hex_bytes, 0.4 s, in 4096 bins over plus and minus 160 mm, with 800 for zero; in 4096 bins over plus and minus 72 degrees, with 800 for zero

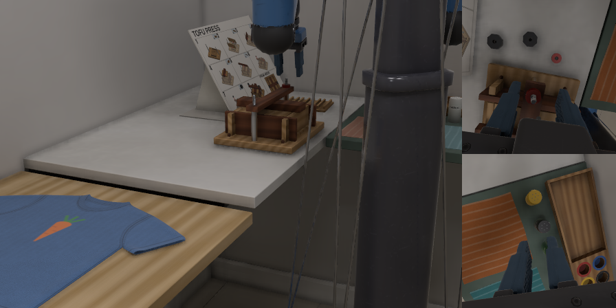R 477 267 1816, -3 96 29, 53 -23 81, 22. L 160 345 1771, 9 98 18, 90 0 -43, 48. Base. Camera 506, 0 32 95, 100 1 0

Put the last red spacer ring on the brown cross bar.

800800800800800800C309469C2B4C81D70E6EC7D2800800800
